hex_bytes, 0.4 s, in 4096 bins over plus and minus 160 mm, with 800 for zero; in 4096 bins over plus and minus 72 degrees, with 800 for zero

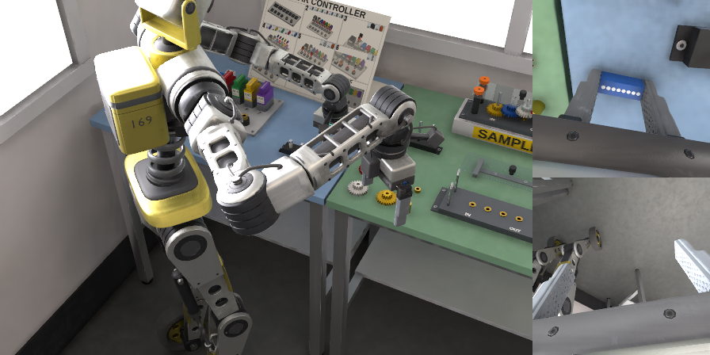R 184 881 918, 0 100 0, 38 0 -92, 110. L 141 1217 1472, 0 100 0, -79 0 62, 43. Base. Camera 1232, -3 67 75, 100 4 0

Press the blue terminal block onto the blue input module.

8008008008008008000007E492A679800800776B21800800800
